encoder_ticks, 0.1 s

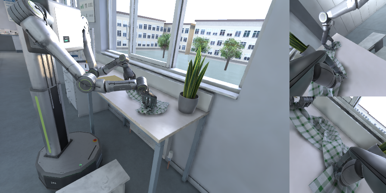R joints 36 -1 63 30 -72 -50, 717 -65 872, 0 0 -100, 53 85 0, 0, tips 17 49 145, 25 64 149, 4 68 149, -16 70 146, -34 73 131. L joints 9 3 116 30 -96 -36, 522 163 943, 0 -1 -100, -64 77 -1, 0, tips 18 -46 148, 26 -61 150, 2 -59 149, -15 -57 145, -33 -60 130. Torso joints 898. Camera 738 -1000 1380, -4 91 -41, 99 8 9
2455,2037,2765,2387,1228,1480,0,17,49,145,25,64,149,4,68,149,-16,70,146,-34,73,131,2156,2077,3368,2384,954,1635,0,18,-46,148,26,-61,150,2,-59,149,-15,-57,145,-33,-60,130,898

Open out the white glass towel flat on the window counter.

2455,2037,2764,2388,1229,1479,40,19,24,148,25,85,148,6,86,148,-15,79,145,-34,79,131,2156,2077,3369,2384,954,1635,0,23,-89,126,22,-35,138,5,-47,143,-15,-58,145,-33,-60,130,898
